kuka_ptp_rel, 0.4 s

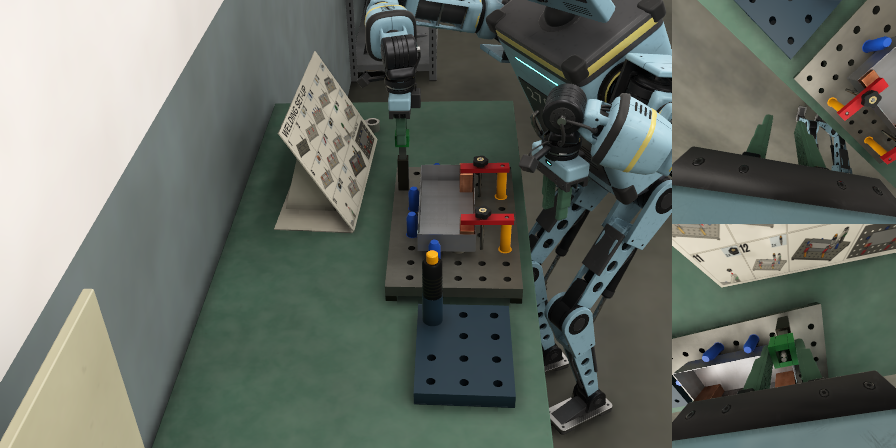R joints 133 23 -95 98 -74 90 -76, 478 -65 186, -1 0 -100, -50 -87 0, 31. L joints 133 77 -81 117 105 -110 42, 391 399 237, 1 0 -100, 0 -100 0, 31. Torso joints 406. Base. Camera 1217 1446 1165, -28 -76 -59, -92 39 -7

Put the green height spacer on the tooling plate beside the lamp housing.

R: PTP_REL {A1 -0.93, A2 0.10, A3 -0.46, A4 0.52, A5 -0.97, A6 -0.79, A7 0.29}
R: GRIP(22.2)
